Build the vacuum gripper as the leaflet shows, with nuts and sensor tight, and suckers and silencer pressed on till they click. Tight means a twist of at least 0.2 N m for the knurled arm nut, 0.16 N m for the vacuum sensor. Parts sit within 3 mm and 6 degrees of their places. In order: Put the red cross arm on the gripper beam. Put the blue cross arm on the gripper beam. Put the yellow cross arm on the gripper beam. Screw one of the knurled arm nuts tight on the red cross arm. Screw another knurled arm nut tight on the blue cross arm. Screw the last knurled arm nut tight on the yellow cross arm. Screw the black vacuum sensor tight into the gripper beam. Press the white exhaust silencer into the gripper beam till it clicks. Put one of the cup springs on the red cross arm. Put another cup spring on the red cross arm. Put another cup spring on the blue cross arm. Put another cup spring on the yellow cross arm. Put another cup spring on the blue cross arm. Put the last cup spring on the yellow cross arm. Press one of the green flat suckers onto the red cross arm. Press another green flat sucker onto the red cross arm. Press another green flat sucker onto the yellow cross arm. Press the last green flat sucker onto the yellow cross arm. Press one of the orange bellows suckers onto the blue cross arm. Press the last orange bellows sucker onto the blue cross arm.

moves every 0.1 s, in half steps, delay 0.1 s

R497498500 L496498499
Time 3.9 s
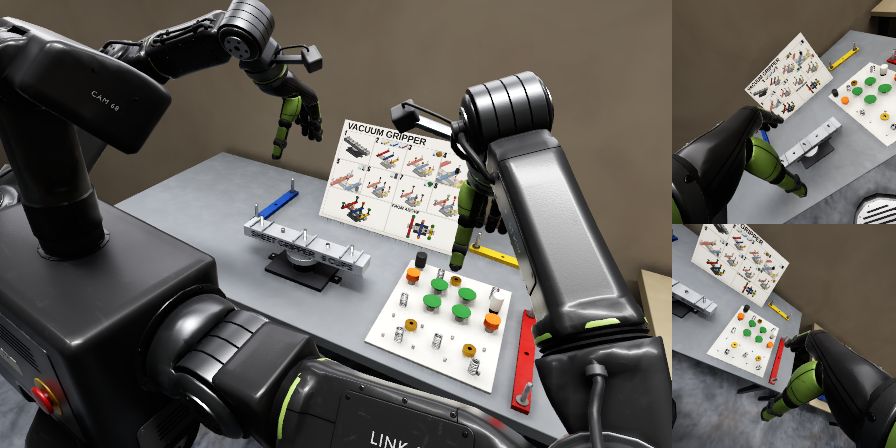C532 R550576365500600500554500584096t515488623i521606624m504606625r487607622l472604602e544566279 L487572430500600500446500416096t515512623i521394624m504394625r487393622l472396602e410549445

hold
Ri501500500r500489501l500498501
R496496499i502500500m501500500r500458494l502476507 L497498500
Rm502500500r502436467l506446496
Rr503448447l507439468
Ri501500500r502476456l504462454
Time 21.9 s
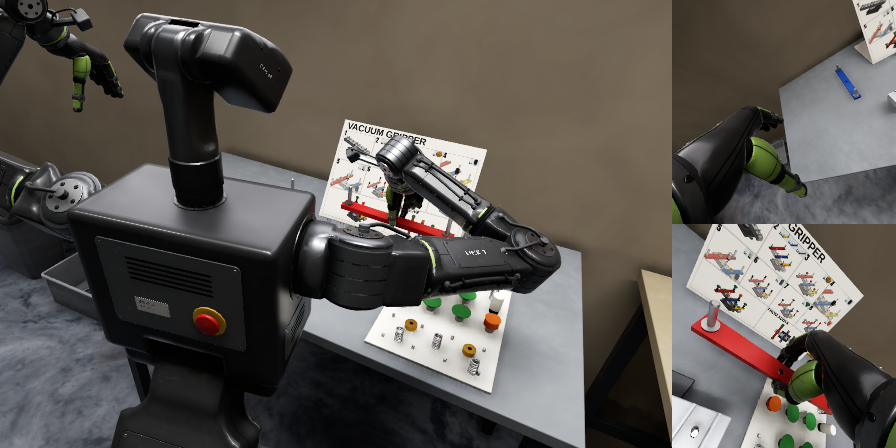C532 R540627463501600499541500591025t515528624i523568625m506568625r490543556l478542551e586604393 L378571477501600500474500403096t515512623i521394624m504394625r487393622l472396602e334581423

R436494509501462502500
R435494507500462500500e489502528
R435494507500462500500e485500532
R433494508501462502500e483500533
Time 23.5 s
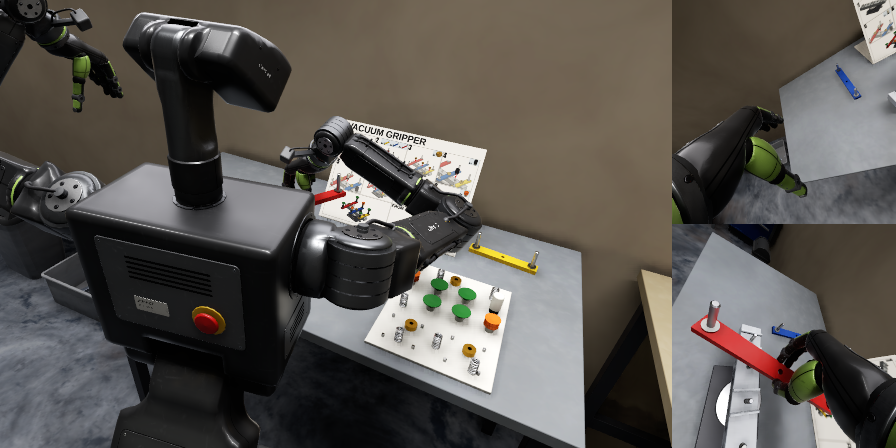C532 R482625473501600500433500574015t516535622i523564624m506565624r490543556l478542551e562606425 L378571477501600500474500403096t515512623i521394624m504394625r487393622l472396602e334581422

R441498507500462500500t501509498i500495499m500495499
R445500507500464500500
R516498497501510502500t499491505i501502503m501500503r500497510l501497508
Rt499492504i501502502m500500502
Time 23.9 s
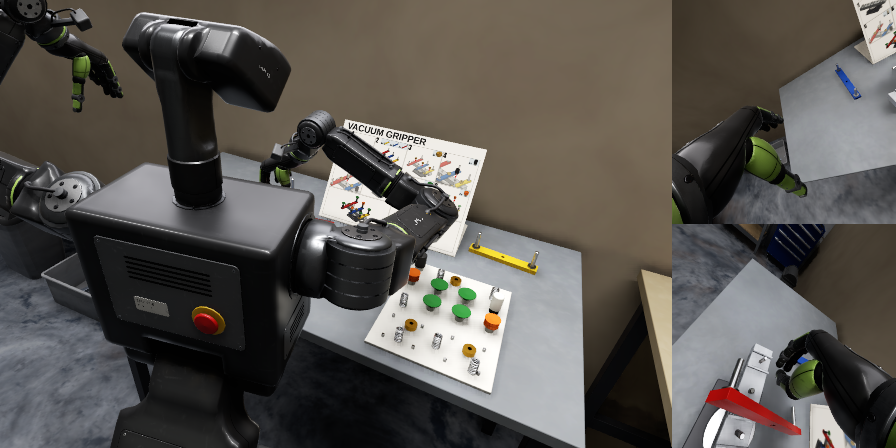C532 R474625474501600500422501563004t516541621i523560624m506561623r490542558l478541553e557606429 L377571477501600500474500403096t515512623i521394624m504394625r487393622l472396602e334581422

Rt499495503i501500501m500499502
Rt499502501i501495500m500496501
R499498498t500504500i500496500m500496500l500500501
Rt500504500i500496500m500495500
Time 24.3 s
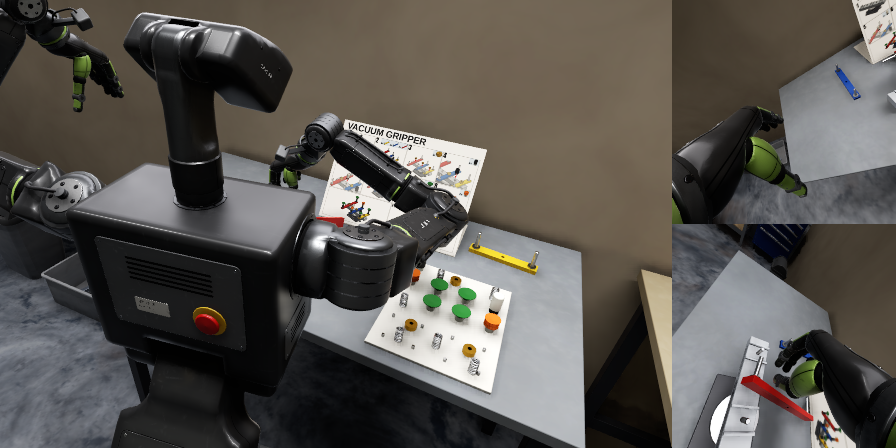C532 R477625474500600501426500567006t515537624i524558625m506558626r490540566l479539559e559606427 L378571477501600500474500403096t515512623i521394624m504394625r487393622l472396602e334581422

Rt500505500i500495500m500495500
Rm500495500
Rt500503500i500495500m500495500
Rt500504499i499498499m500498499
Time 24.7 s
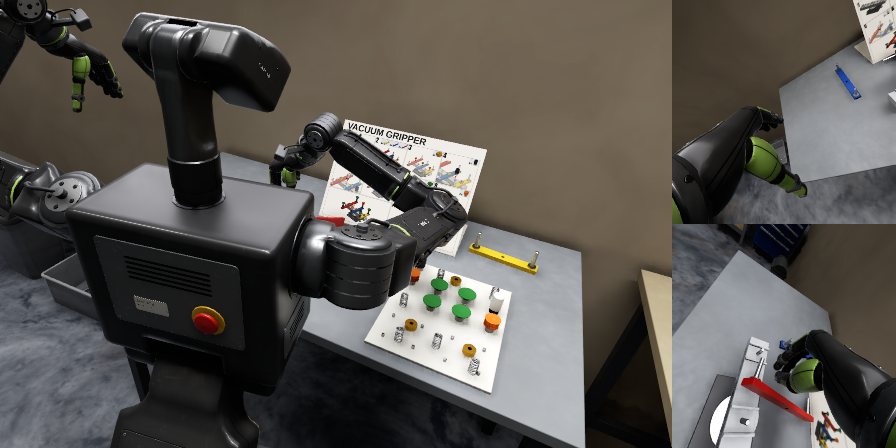C532 R477625474500600501426500567000t515542625i524553625m506552626r490540566l478539560e559606427 L378571477501600500474500403096t515512623i521394624m504394625r487393622l472396602e334581423

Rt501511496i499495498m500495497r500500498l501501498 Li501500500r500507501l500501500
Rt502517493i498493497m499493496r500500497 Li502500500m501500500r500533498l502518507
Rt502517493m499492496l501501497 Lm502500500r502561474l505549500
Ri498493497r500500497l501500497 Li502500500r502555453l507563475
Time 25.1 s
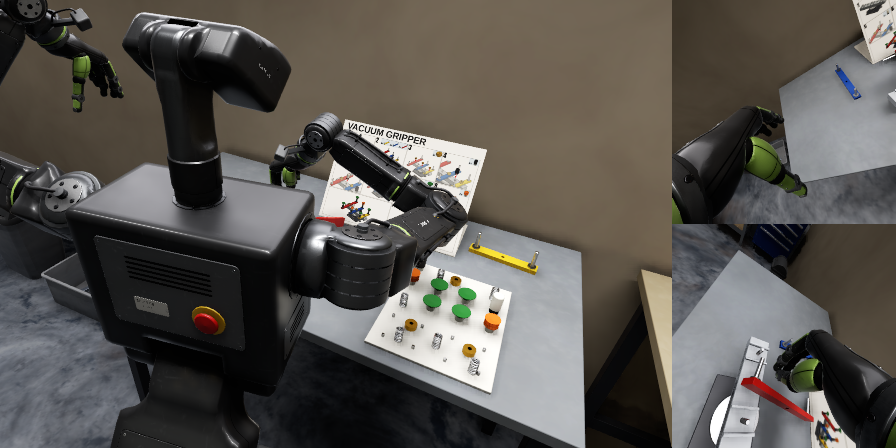C532 R477625474500600501426500567000t515545623i524552625m506551625r490540564l479540557e559606427 L378571477501600500474500403096t515512623i523395624m505394625r486429618l473417609e334581423

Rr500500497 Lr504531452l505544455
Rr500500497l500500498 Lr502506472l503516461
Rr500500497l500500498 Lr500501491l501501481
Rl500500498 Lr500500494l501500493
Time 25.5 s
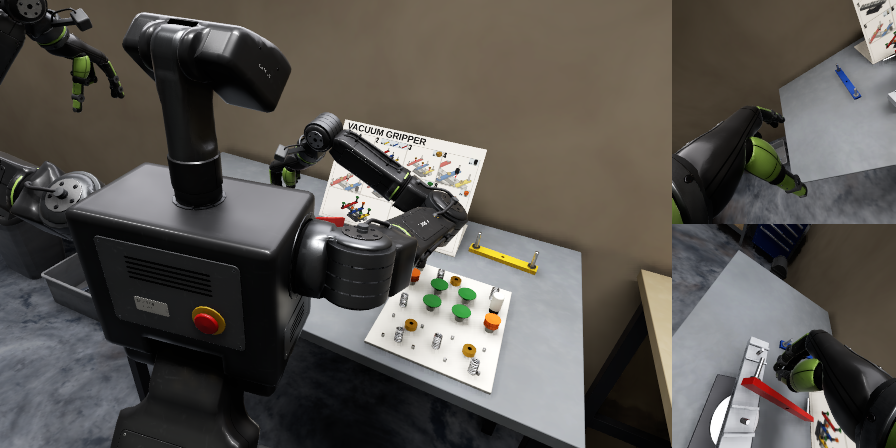C532 R477625474500600501426500567000t515545623i524552625m506551625r490540560l479540554e559606427 L378571477501600500474500403096t515512623i524395624m506394625r490459570l478461564e334581423

Rr500501497l500501498 Ll501500496 B502500496
Rl500501498 Lr500500498l501500498 B509498483
Rr500501498l500501498 Lr500500499l500500499 B519496464
R506500504500500500500r500501498 B527495450
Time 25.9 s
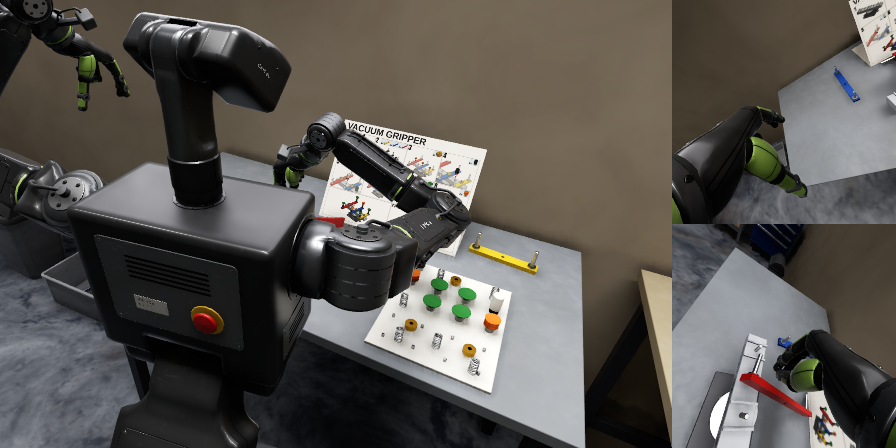C532 R484624475501600501429500571000t515545623i524552625m506551625r490541557l478541552e563606426 L384571482501600501469501405096t515512623i524395624m506394625r490460567l479462560e339581432

Rr500501499l500501499 B529494445
Rr500502499 B526494450
R499498496 B519496464
B509499483
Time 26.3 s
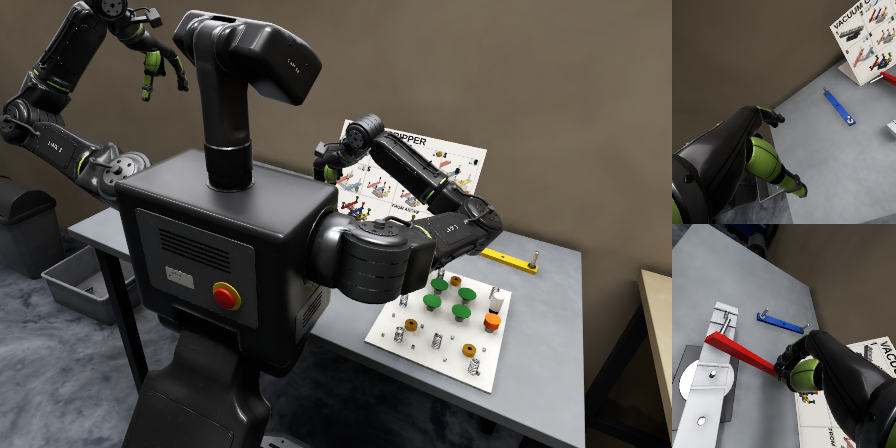C532 R506625482500600500440500580000t515545623i524552625m506551625r490543556l478542551e576606420 L409572505500600499456499410096t515512623i524395624m506394625r490460566l479461560e355581459

hold
hold
hold
hold
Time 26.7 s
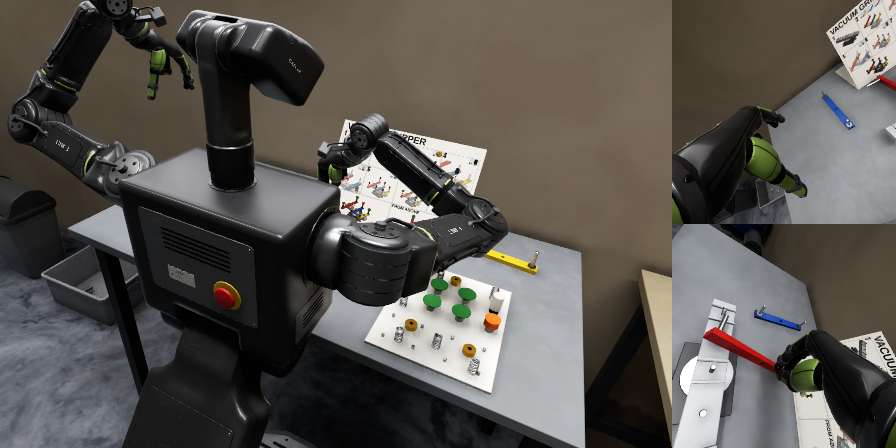C532 R504624480501600501440500580000t515545623i524552625m506551625r490543556l478542551e576606420 L407571503501600500455501410096t515512623i524395624m506394625r490460566l479462560e355581459

hold
hold
hold
hold
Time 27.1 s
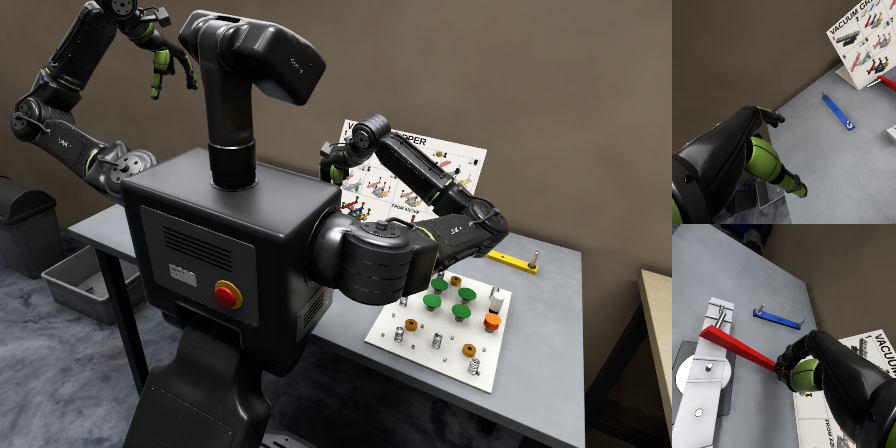C532 R506625481501600501441500580000t515545623i524552625m506551625r490543556l478542551e576606419 L409571504501600500455500411096t515512623i524395624m506394625r490460566l479462560e355581460

hold
R521492481500508500500 L513506497493494500500t500499500m500501500
R544486466500514500500t501510496i499496498m500496498r500499502l500499501 L529516498483488501500i500502501m501500500
R563482454500520500500t500497500i500504500m500505500r500497503l501497503 L542524495477484500500t500495502i500505502m500503501r500500499l500499499
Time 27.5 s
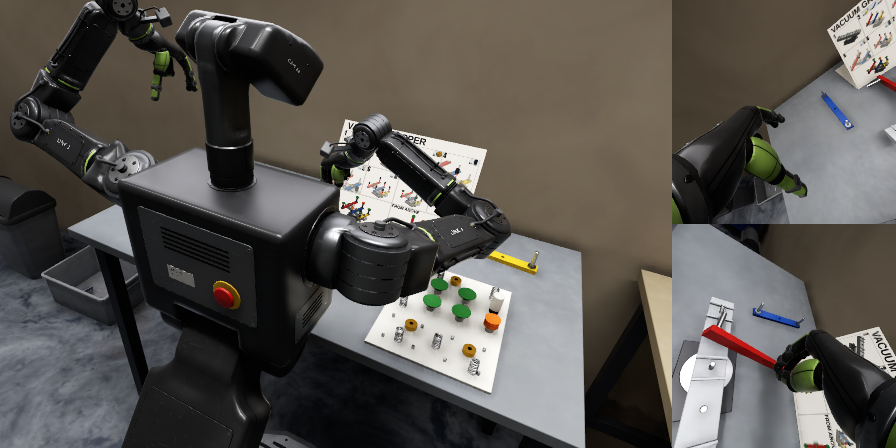C532 R510623478501600501445500583000t515545623i524552625m506551625r490543556l478542551e579606416 L411573504501600494459495409096t515511623i524395624m506394625r490460566l479462560e357580461

R570480446500522500500t500491501i500506501m501507501r500498508l501498507 L546530495472480499500t500497501i500504501m500504500r500500499
R570478443500524500500t500485501i501511501m500512501r500499505l501499505 L545532496469478499500t500493502i500503501m500502500
R567478446500524500500t500490501i500505501m500506501l500500503 L543534497469476499500t500498501i500502500m500503500r500500501
R567480446500524500500t500491500i500507500m500508500r500500502l500500502 L543534497472478499500t500495501i500501500m500501500r500500501
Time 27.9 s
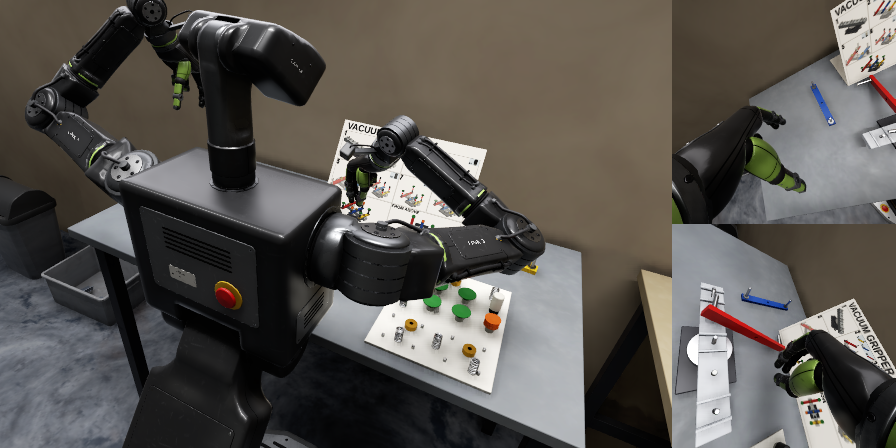C532 R524619466501600501460499592013t515533624i524561626m506561626r490540563l479539557e589604402 L421580503504596472474474407092t515506625i524400626m506397626r490460566l478461559e361577467

R567482443498524501500m500504500 L545534496472478499500t500491501i500503500m500503500r500500498l501500498
R569482442498522501500t500495500i500505500m500505500r500500502 L546534495472478499500t500501500i500499500m500500499r499500500l501500500
R570480443499522498500t500495500i500505500m500504500r500500502l500500501 L546534495469478499500t500498500i500501500m500503500r500500499
R570480446499524498500i500503500 L546534495469478499500t500503498i500503499m500504500r500500501
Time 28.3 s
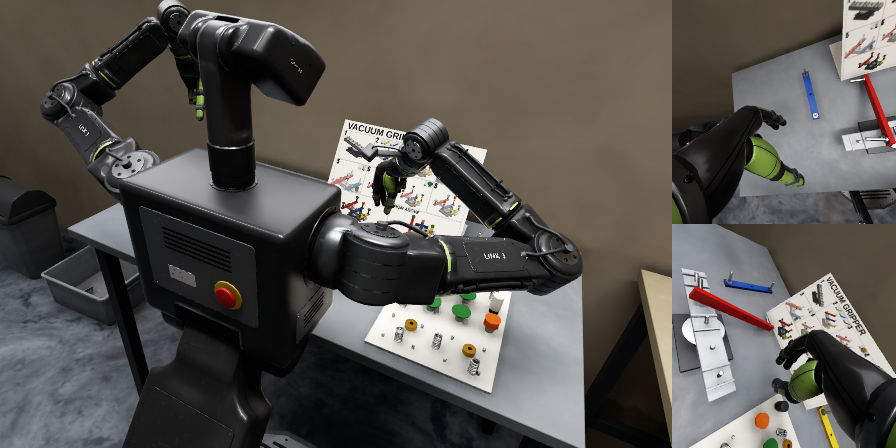C532 R539615455501600501477499597024t515528624i524566626m506567626r490540565l478539559e595601384 L431588501511587453489454412088t515504625i524401626m506400625r490460565l479461559e367576473

R570480446500524500500t500496500i500503500m500503500 L544534494472478499500t500499500i500501500m500502500
R568480445498524501500t500498500 L542536495472478499500t500495501i500502501m500504501r500500498l500500499
R566480444498524501500t500497500i500503500m500503500 L545536496470478498500t500500499i500504500m500505500r500500501l500500501
R567480446500522500500 L545536496469478499500i500503499r500500501e521502517
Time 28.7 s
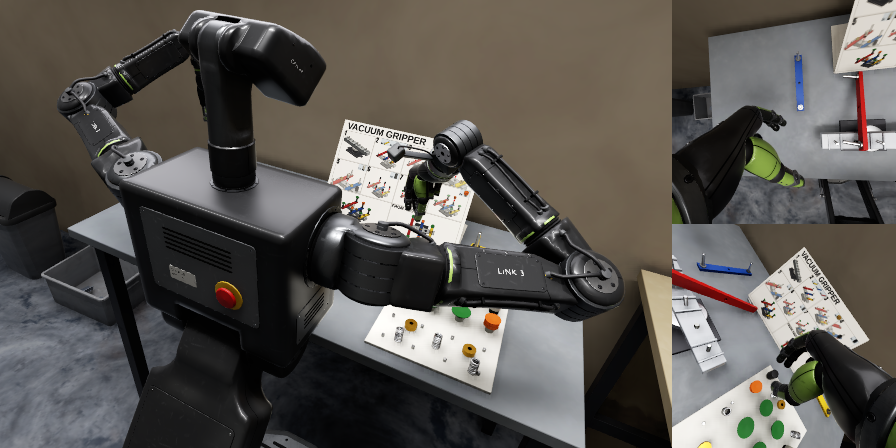C532 R554611443500600500495500600031t515524624i524570626m506570626r490540566l478539559e598597365 L441596500521575437503435424080t515500626i524405627m506405626r490460565l479461559e372577477

R567480446499522498500t500497500i500503500m500503500 L544536494470478500500t500497499m500504500
R567480446499524498500 L544536494472478499500t500499499i500502499m500503500
R567480446500524500500t500497500i500502500m500502500 L545536496470478498500t500497500i500505500m500504500
R567478446500524500500 L542536495470478498500t500497499
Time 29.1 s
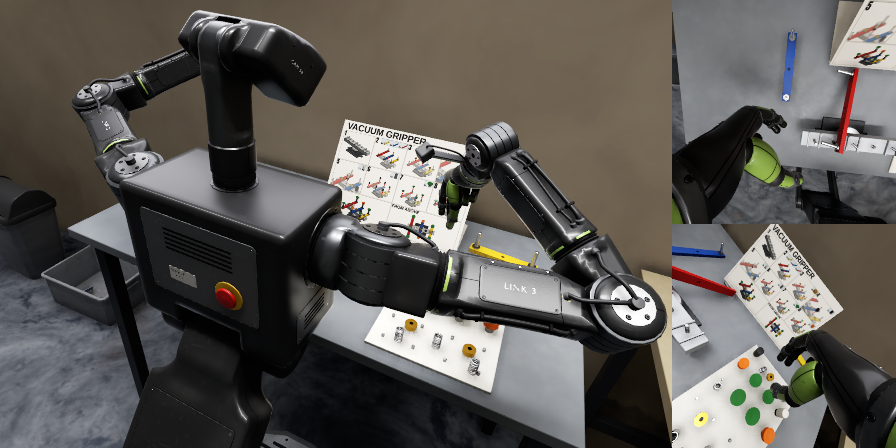C532 R569607432501600500513500599036t515521624i524573626m506573626r490540566l478539559e595591345 L451604499532558426513419442074t515499625i524408625m506410626r490460566l479461560e377579481

R565478447500524500500t500497500i500503500m500502500 L541536494472476499500t500498500m500501500
R565478447500524500500i500502500m500502500 L541536494470476500500t500492500i500505500m500504499r500500498l500500498
R567480446500524500500t500497500i500503500m500503500 L540536492469478499500t500499500i500501500m500501500r500500499l500501500
R568480445500522500500e465480441 L540536492470478498500t500494500i500503500m500503500r500500499l500500499
